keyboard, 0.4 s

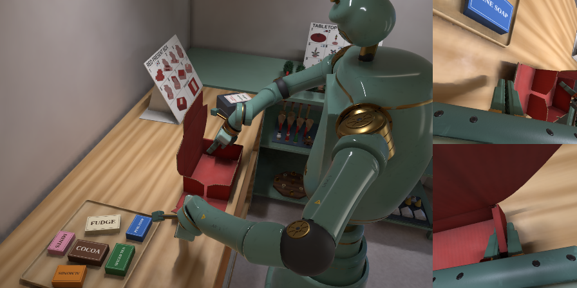R 20 765 1085, -52 85 14, 27 0 96, 10. L -54 743 694, -20 75 63, 20 -59 78, 4. Base. Camera 1597, 3 56 83, 100 -5 0

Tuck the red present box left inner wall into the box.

R> x3 L> d6 f14 w25 z3
